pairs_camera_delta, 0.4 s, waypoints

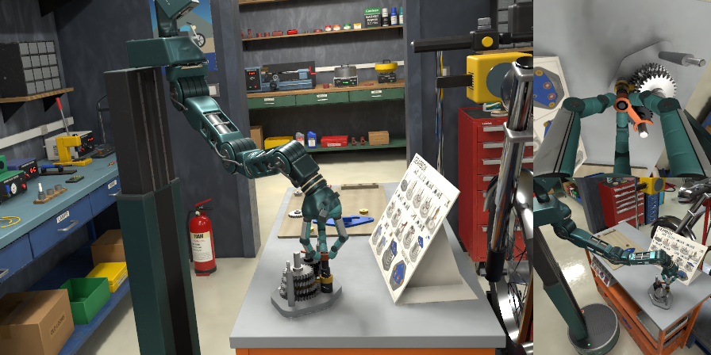R 138 179 1370, 9 97 24, -85 -5 52, 20, tips 0 -19 151, 17 10 151, -15 9 151. Base. Camera 633, -9 -97 -24

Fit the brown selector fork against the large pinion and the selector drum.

position x=+4 y=+0 z=+1 grip=-15 thumb thumb_x=+1 thumb_y=+19 thumb_z=-10 index index_x=-26 index_y=-18 index_z=-18 middle middle_x=+24 middle_y=-9 middle_z=-14 | base forward=+0 left=+0 turn_left=+0.0
